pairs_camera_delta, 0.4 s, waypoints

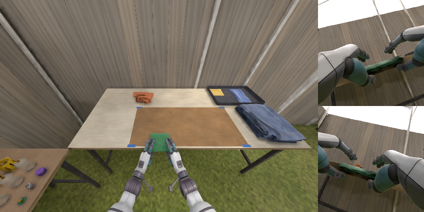R 62 332 787, -39 -13 91, 0 -99 -14, 69, tips 23 52 151, 31 141 149, 6 143 153. L -46 333 787, 38 -13 91, 0 99 14, 72, tips 21 -49 153, 31 -140 150, 6 -143 153. Base. Head 0 42. Camera 1551, 0 -74 -67

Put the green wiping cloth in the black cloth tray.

R: position x=+0 y=-2 z=-2 rotation rx=+0.0 ry=+0.1 rz=+0.0 grip=+1 thumb thumb_x=+0 thumb_y=+0 thumb_z=+0 index index_x=+0 index_y=+0 index_z=+0 middle middle_x=+0 middle_y=+0 middle_z=+0 | L: position x=+0 y=-2 z=-2 grip=+1 thumb thumb_x=+0 thumb_y=+1 thumb_z=+0 index index_x=+0 index_y=-1 index_z=+0 middle middle_x=+0 middle_y=+0 middle_z=+0 | base forward=+0 left=+0 turn_left=+0.0 | head pan=+0.0 tilt=-0.1
